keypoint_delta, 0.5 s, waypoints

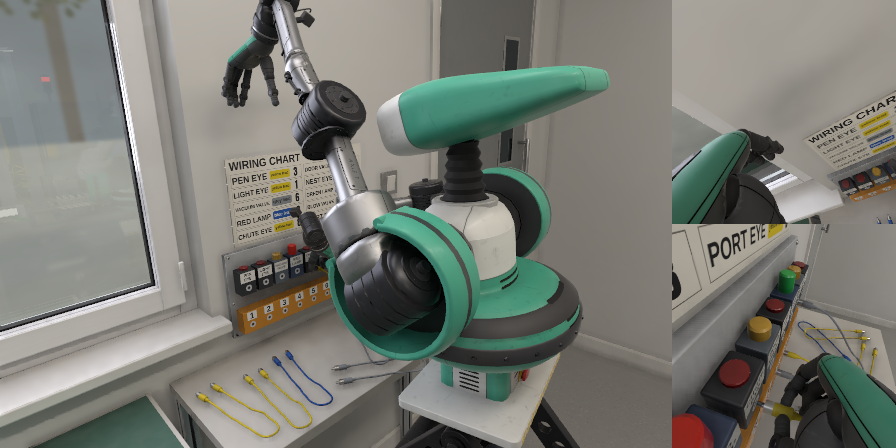R -74 471 1178, -35 89 28, 77 10 64, 2, tips 17 34 106, 19 56 109, 7 45 63, -10 43 56, -22 42 51. L -178 -24 983, -2 100 2, 79 3 -61, 96, tips 15 12 123, 21 -106 124, 4 -106 125, -13 -107 122, -28 -104 102. Base. Camera 666, -1 27 96, 100 5 0

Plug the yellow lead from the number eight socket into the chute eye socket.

R498500501503501503496500497t504518490i503483489m500500500r500500500l501500500 L500500500 B500500500
